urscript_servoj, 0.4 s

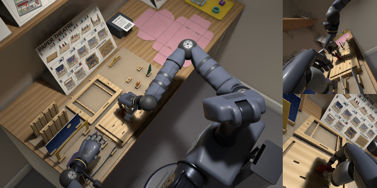R joints 89 21 -104 115 43 -86 108, 499 -12 898, 7 3 -100, 99 -10 7, 4, tips 15 33 124, 16 59 126, 6 44 66, -10 41 59, -22 41 53. L joints 20 66 -24 107 130 -59 -70, 447 218 947, 10 -53 -84, -17 83 -54, 31, tips 15 -24 124, 21 -70 126, 4 -70 126, -12 -71 122, -27 -72 109. Torso joints 661. Base. Camera 83 539 2194, 27 -45 -85, -80 -60 7
servoj([1.5616, 0.3689, -1.8114, 2.0091, 0.7476, -1.4955, 1.8798]) # right
rq_move(245) # right
set_thumb([0.015, 0.033, 0.124]) # right
set_index([0.016, 0.059, 0.126]) # right
set_middle([0.006, 0.044, 0.066]) # right
set_ring([-0.010, 0.041, 0.059]) # right
set_little([-0.022, 0.041, 0.053]) # right
servoj([0.3564, 1.1559, -0.4109, 1.8671, 2.2766, -1.0245, -1.2204]) # left
rq_move(173) # left
set_thumb([0.015, -0.024, 0.124]) # left
set_index([0.021, -0.070, 0.126]) # left
set_middle([0.004, -0.070, 0.126]) # left
set_ring([-0.012, -0.071, 0.122]) # left
set_little([-0.027, -0.072, 0.109]) # left
set_torso([0.661])
set_base([0.000, 0.000, 0.0000])

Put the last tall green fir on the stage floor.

servoj([1.5704, 0.3719, -1.8017, 2.0165, 0.7589, -1.5031, 1.8756]) # right
set_thumb([0.015, 0.032, 0.124]) # right
set_index([0.015, 0.061, 0.126]) # right
set_middle([0.006, 0.043, 0.071]) # right
set_ring([-0.010, 0.041, 0.063]) # right
set_little([-0.022, 0.040, 0.058]) # right
rq_move(172) # left
set_base([0.000, 0.000, -0.0002])
